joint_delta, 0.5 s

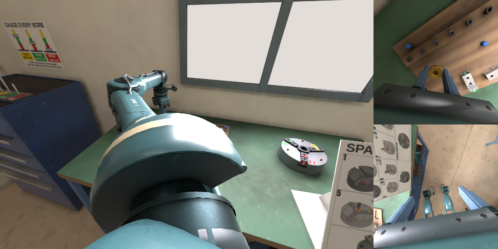R joints 107 18 -72 76 -79 115 -117, 475 -73 333, 0 0 -100, 0 -100 0, 110. L joints 88 114 -98 49 98 -83 -48, 46 801 76, 1 0 -100, 30 -95 0, 33. Torso joints 362. Base. Head 80 34. Camera 45 88 489, 15 82 -56, 98 -18 0

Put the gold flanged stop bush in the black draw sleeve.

L450495580746470488755492 E500500
